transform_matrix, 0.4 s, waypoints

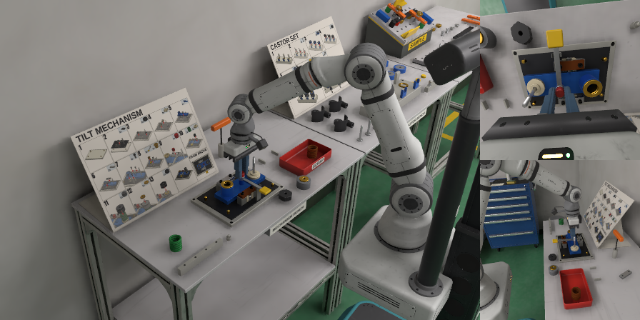R 528 183 85, 0 0 -100, 8 100 0, 17. Camera -320 1263 1081, 51 -64 -57, -78 -62 0
matrix: -0.997 0.076 0.004 0.528 0.076 0.997 0.003 0.183 -0.004 0.003 -1.000 0.085; gripper: 0.017

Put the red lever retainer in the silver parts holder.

matrix: -0.997 0.076 0.004 0.528 0.076 0.997 0.003 0.183 -0.003 0.003 -1.000 0.094; gripper: 0.000
